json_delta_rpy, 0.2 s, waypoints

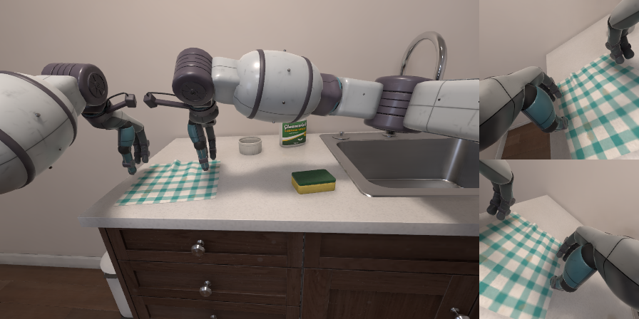R 835 -176 977, 0 -1 -100, 80 -60 1, 51, tips 21 22 153, 30 94 155, 6 94 154. L 957 -19 980, 1 0 -100, -80 60 -1, 52, tips 22 -22 153, 30 -94 155, 6 -95 154. Camera 306 100 1210, 74 -55 -38, -62 -78 -7

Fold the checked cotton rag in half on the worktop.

{"right": {"position": {"x": 1.7, "y": 3.6, "z": -3.0}, "rotation": {"roll": 0.1, "pitch": -0.5, "yaw": 0.1}, "thumb": {"thumb_x": 0.1, "thumb_y": -0.3, "thumb_z": 0.0}, "index": {"index_x": 0.0, "index_y": 0.2, "index_z": 0.0}, "middle": {"middle_x": 0.0, "middle_y": 0.2, "middle_z": 0.1}}, "left": {"position": {"x": -1.6, "y": -0.8, "z": 1.0}, "rotation": {"roll": 0.0, "pitch": -0.1, "yaw": 0.0}, "grip": 0.45, "thumb": {"thumb_x": 0.1, "thumb_y": 0.2, "thumb_z": 0.0}, "index": {"index_x": 0.0, "index_y": -0.2, "index_z": 0.3}}}
